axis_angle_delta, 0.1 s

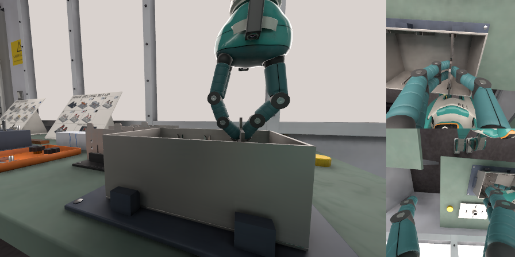R 318 -215 294, 0 0 -100, 0 100 0, 126, tips 0 -75 146, 12 74 147, -12 74 147. L 373 -14 101, 1 7 -100, -12 -99 -7, 0, tips 0 7 145, 12 -7 146, -12 -7 146. Base. Head 11 4. Camera 184 18 115, 98 19 -8, 19 -98 0

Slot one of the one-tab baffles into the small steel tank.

right position: 0.0 0.0 0.0
left position: 0.0 0.0 -0.8; rotation: -0.62 -0.34 -0.71 0.1; thumb: 0.0 -2.7 -1.7; index: 0.0 2.1 -1.2; middle: 0.0 2.1 -1.2
